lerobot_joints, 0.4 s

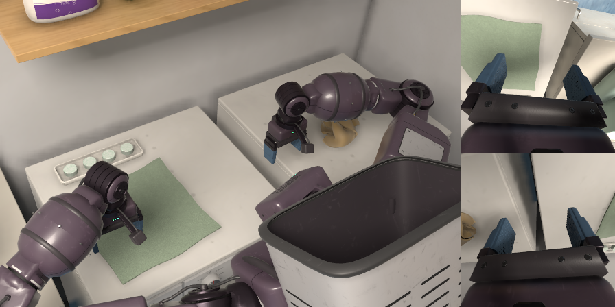R joints 99 82 -50 131 103 -98 74, 548 -212 171, 0 0 -100, -3 100 0, 84. L joints 69 90 -16 135 106 -104 64, 513 291 180, 0 0 -100, 3 100 0, 93. Torso joints 114. Camera -180 498 1123, 58 -42 -70, -55 -83 5
{"right_j1.pos": 99.4, "right_j2.pos": 81.6, "right_j3.pos": -49.8, "right_j4.pos": 131.5, "right_j5.pos": 103.3, "right_j6.pos": -97.9, "right_j7.pos": 73.5, "right_grip.pos": 90, "left_j1.pos": 68.9, "left_j2.pos": 90.0, "left_j3.pos": -15.7, "left_j4.pos": 134.9, "left_j5.pos": 106.1, "left_j6.pos": -103.9, "left_j7.pos": 64.4, "left_grip.pos": 99, "t1.pos": 114.3}

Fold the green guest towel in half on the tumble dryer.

{"right_j1.pos": 100.8, "right_j2.pos": 73.3, "right_j3.pos": -51.8, "right_j4.pos": 132.0, "right_j5.pos": 99.8, "right_j6.pos": -99.5, "right_j7.pos": 65.6, "right_grip.pos": 42, "left_j1.pos": 69.4, "left_j2.pos": 90.0, "left_j3.pos": -18.8, "left_j4.pos": 136.4, "left_j5.pos": 103.5, "left_j6.pos": -102.0, "left_j7.pos": 50.7, "left_grip.pos": 43, "t1.pos": 115.3}
